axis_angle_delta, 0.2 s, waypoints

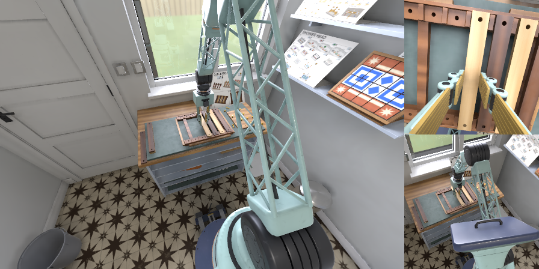R 777 -64 68, -2 0 -100, 0 -100 0, 35. Camera 56 185 749, 64 -21 -74, -32 -95 0

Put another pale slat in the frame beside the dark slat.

position: -0.1 0.0 -0.3; rotation: -0.07 -1.00 -0.02 1.0; gripper: 2.5
